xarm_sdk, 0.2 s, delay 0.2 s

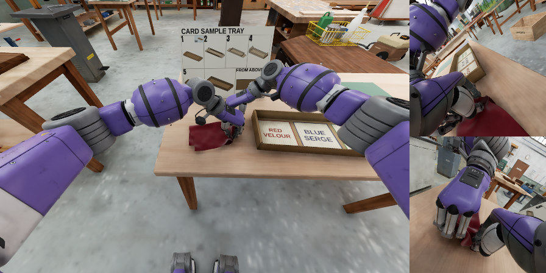R 584 -93 862, -14 5 -99, 8 100 4, 0, tips 15 37 124, 21 48 125, 6 48 126, -12 47 122. L 510 -85 862, 7 -6 -100, -1 100 -6, 0, tips 18 -42 122, 23 -57 125, 4 -55 125, -13 -54 123. Base. Camera 171 3 1274, 62 3 -78, 4 -100 0
right.set_servo_cartesian([584.4, -93.1, 861.8, 177.8, -8.1, 175.6])
right.set_gripper_position(0)
right.move_thumb(15.4, 36.6, 124.2)
right.move_index(21.0, 47.6, 124.7)
right.move_middle(6.4, 48.3, 125.9)
right.move_ring(-12.3, 46.9, 121.7)
left.set_servo_cartesian([510.4, -85.1, 862.0, -176.4, 3.9, -179.4])
left.set_gripper_position(0)
left.move_thumb(17.9, -42.1, 122.5)
left.move_index(23.0, -57.4, 125.3)
left.move_middle(4.4, -54.8, 125.3)
left.move_ring(-13.4, -53.8, 122.9)
base.move(0.0, 0.0, 0.0)

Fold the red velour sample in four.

right.set_servo_cartesian([584.8, -93.7, 859.0, 178.0, -8.0, 175.6])
right.move_thumb(19.1, 68.3, 109.0)
right.move_index(18.6, 28.2, 115.0)
right.move_middle(4.8, 38.3, 120.0)
right.move_ring(-12.3, 46.8, 121.7)
left.set_servo_cartesian([510.7, -87.5, 867.3, -177.4, 3.9, -179.5])
left.set_gripper_position(156)
left.move_thumb(15.6, -27.0, 123.9)
left.move_index(20.7, -68.5, 125.2)
left.move_middle(4.4, -69.3, 125.3)
left.move_ring(-13.4, -69.6, 122.4)
